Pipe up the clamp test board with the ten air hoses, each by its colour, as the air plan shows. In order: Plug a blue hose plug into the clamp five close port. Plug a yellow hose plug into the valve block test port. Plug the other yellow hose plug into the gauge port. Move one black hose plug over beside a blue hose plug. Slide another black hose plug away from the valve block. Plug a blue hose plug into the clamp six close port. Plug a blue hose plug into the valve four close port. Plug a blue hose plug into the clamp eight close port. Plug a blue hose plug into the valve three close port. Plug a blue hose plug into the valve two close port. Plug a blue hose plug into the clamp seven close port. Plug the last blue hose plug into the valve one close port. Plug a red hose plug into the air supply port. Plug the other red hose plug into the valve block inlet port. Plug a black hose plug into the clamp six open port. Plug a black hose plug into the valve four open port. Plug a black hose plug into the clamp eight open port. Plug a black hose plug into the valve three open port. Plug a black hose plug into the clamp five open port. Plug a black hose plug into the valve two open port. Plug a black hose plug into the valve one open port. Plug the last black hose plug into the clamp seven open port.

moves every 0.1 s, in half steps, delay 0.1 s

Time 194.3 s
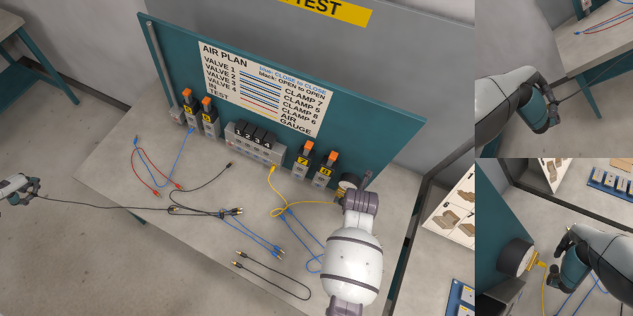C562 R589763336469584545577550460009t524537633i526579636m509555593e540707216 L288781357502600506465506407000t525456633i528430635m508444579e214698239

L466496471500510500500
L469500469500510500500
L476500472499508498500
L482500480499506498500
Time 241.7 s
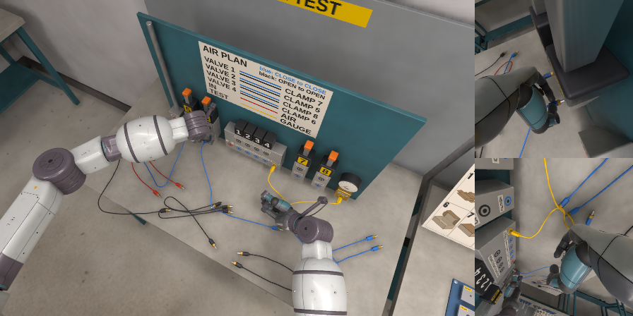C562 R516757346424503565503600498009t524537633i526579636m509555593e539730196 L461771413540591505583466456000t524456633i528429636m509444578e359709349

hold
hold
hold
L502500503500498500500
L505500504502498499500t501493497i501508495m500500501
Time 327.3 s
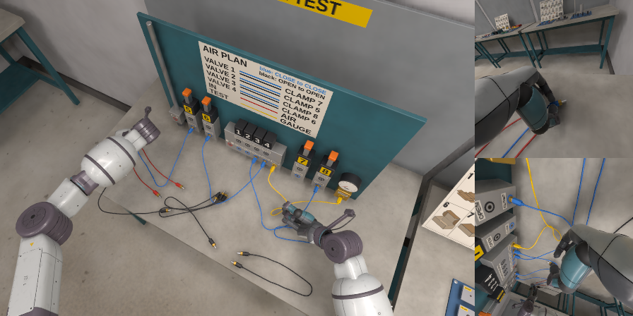C562 R534753335425504566503600498008t524538633i526579636m509554593e587740186 L378785423496595531600502506000t524458633i527430636m509445582e349723311

L500480500
L502482499
L503484501
hold
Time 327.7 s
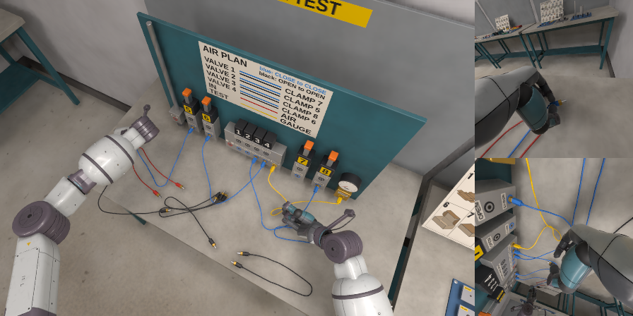C562 R534753335425504566503600498008t524538633i526579636m509554593e587740186 L378782423496595531600502506000t524458633i527430636m509445582e349722311

hold
hold
L499480489499502498500t501495498i501505498
L499458478500504496500t501492496i502508496
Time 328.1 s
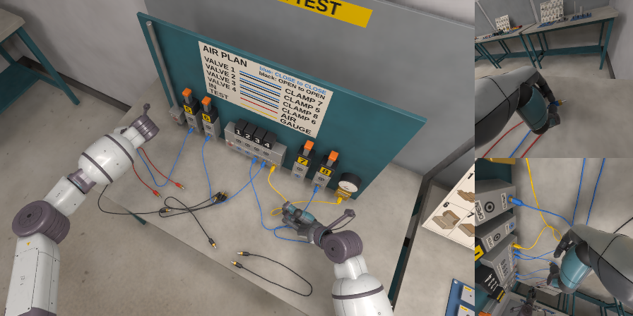C562 R534753335425504566503600498008t524538633i526579636m509554593e587740186 L379780423496595530600502506000t524458633i527430636m509445582e348721311

L500434468500508491500t501489495i502510495m500499499
L505426460499510489500m500499498
L511420459498512488500i502511494m500499498e446466482
L519426457496512489500m500500498
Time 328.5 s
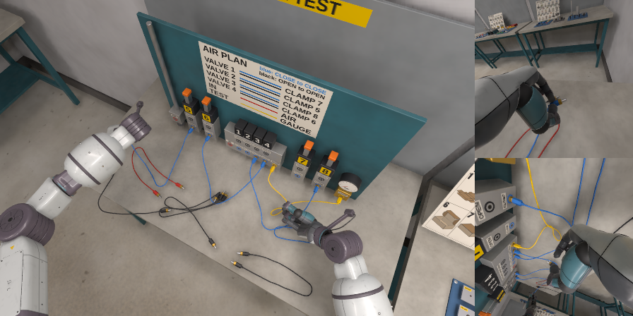C562 R534753334425503566503600498008t524538633i526579636m509554593e587740186 L380766415505595530600495499000t525457633i528430636m509444580e337716307

L521430451496512489500
L524434445497512486500
L526440440497512486500
L528444436494514485500e458476478
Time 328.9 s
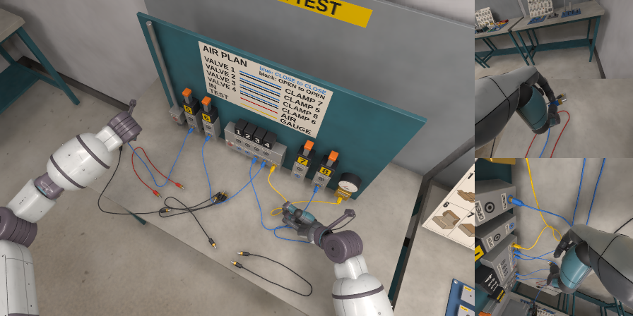C562 R534753335425503566503600498008t524538633i526579636m509554593e587740186 L385752404515595528599487491000t525457633i528431636m509444579e328712303

L532450434494516485500
L533452433492516486500
L537456431492514486500
L541460431492514486500
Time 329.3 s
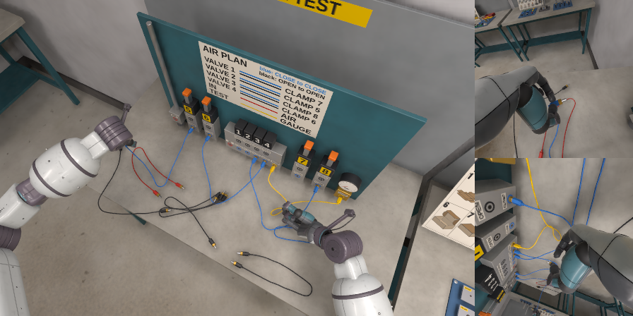C562 R534753335425503566503600498008t524538633i526579636m509554593e587741186 L393743390527594523596477481000t525457633i528431636m509444579e321708299

L546466431492514486500
L548472431492514486500e485488490
L550474435492514486500
L554478437491516484500
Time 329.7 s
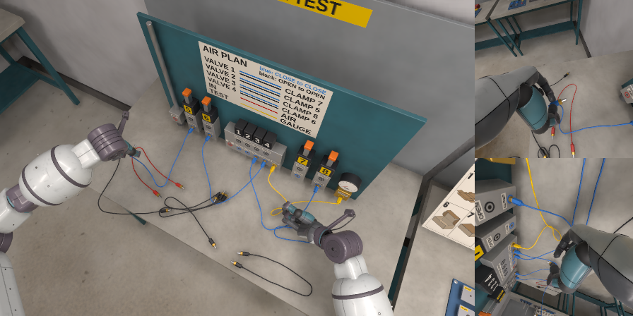C562 R534753335425503566503600498008t524538633i526579636m509554593e587740186 L403736376537591517591468474000t525457633i528431636m509444579e317706296

L560488439491516484500
L567498444491514484500
L576508455490512487500
L584514469491510489500e536512523
